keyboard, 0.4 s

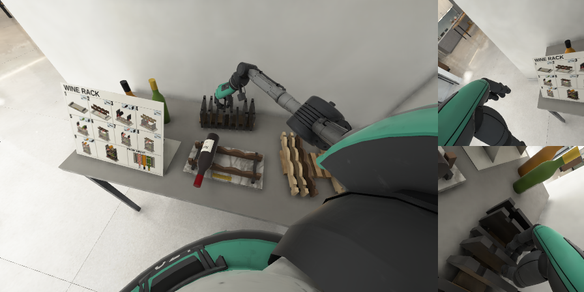R 42 502 629, 16 96 25, -98 14 11, 10, tips 15 35 125, 24 60 126, 6 60 125, -10 40 66, -21 39 60. L -525 87 172, 0 100 0, 45 0 -89, 96, tips 15 12 123, 21 -106 124, 4 -106 125, -13 -107 122, -28 -104 102. Base. Head -27 50. Camera 603, 2 80 60, 100 -3 0

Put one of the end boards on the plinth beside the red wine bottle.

R> r11 x10 thumb 1 7 -3 index -1 -4 -2 middle 0 -3 -1 ring 0 0 -4 little 0 0 -4
